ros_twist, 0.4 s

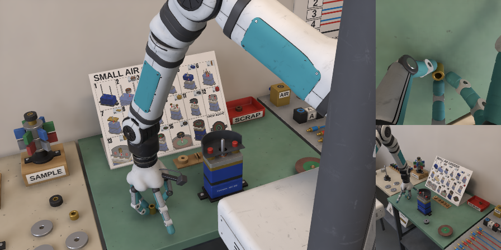R 527 239 25, 0 0 -100, 20 98 0, 21, tips 0 -17 147, 113 -37 129, 11 16 146, -11 15 147, -113 -37 129. Base. Camera -272 417 775, 80 -29 -53, -37 -93 -5

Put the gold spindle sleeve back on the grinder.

twist: {linear: {x: 0.000, y: 0.000, z: 0.000}, angular: {x: 0.00, y: 0.00, z: 0.00}}
gripper: {position: 0.000}
thumb: {thumb_x: 0.000, thumb_y: 0.014, thumb_z: -0.008}
index: {index_x: -0.002, index_y: 0.001, index_z: 0.002}
middle: {middle_x: -0.004, middle_y: -0.005, middle_z: -0.005}
ring: {ring_x: 0.004, ring_y: -0.008, ring_z: -0.007}
little: {little_x: 0.000, little_y: 0.000, little_z: 0.000}
cmd_vel: {linear: {x: 0.000, y: 0.000}, angular: {z: 0.000}}
